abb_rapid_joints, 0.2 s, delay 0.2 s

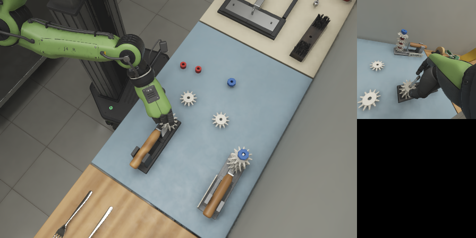R joints -24 38 112 -62 76, 365 -382 117, 12 8 -99, 65 -76 2, 31, tips 14 15 125, 15 79 125, 7 44 74, -10 40 66. Torso joints 936. Base. Camera 515 -679 916, -13 34 -93, 95 32 -1
MoveAbsJ [-24.3,37.5,112.0,-61.7,75.7], vmax, fine, tool0;
g_MoveTo 31.3;
Set_thumb [14.4,15.1,124.5];
Set_index [14.6,79.2,125.1];
Set_middle [6.6,43.5,74.1];
Set_ring [-9.9,40.3,65.9];
Set_torso [936.1];
Set_base [0.0,0.0,0.0];

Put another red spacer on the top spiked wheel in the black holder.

MoveAbsJ [-23.0,33.1,122.1,-69.2,67.0], vmax, fine, tool0;
g_MoveTo 25.5;
Set_thumb [15.6,20.1,124.5];
Set_index [15.1,75.2,125.1];
Set_middle [5.6,43.5,74.4];
Set_ring [-9.9,40.3,66.0];
